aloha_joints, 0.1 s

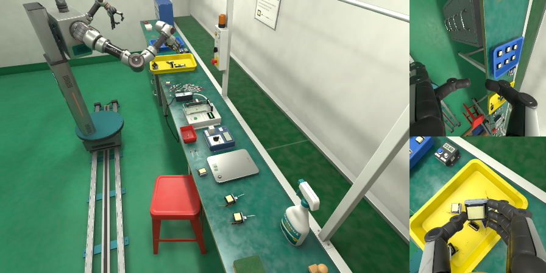R joints 45 47 -18 88 -121 86 -96, 674 -381 913, 52 18 -84, 34 -94 0, 35, tips 0 -27 144, 23 25 146, 0 26 146, -23 25 146. L joints 35 51 -2 105 -108 98 -15, 566 360 971, 46 -35 -82, 66 -49 57, 24, tips 0 22 129, 23 -98 134, 0 -20 130, -23 -102 130. Torso joints 605. Base. Camera -321 -1978 1639, 47 58 -67, 77 -63 0
[0.609, 0.882, -0.041, 1.828, -1.881, 1.707, -0.255, 0.19, 0.000, 0.022, 0.129, 0.023, -0.098, 0.134, 0.000, -0.020, 0.130, -0.023, -0.102, 0.130, 0.781, 0.824, -0.323, 1.539, -2.112, 1.504, -1.681, 0.28, 0.000, -0.027, 0.144, 0.023, 0.025, 0.146, 0.000, 0.026, 0.146, -0.023, 0.025, 0.146, 0.605, 0.000, 0.000, 0.000]

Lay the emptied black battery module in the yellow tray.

[0.610, 0.882, -0.041, 1.831, -1.882, 1.708, -0.253, 0.19, 0.000, 0.022, 0.130, 0.023, -0.102, 0.129, 0.000, -0.019, 0.130, -0.023, -0.103, 0.130, 0.779, 0.826, -0.321, 1.540, -2.110, 1.503, -1.681, 0.16, 0.000, 0.003, 0.133, 0.023, 0.008, 0.140, 0.000, 0.005, 0.139, -0.023, 0.009, 0.141, 0.605, 0.011, 0.025, 0.010]
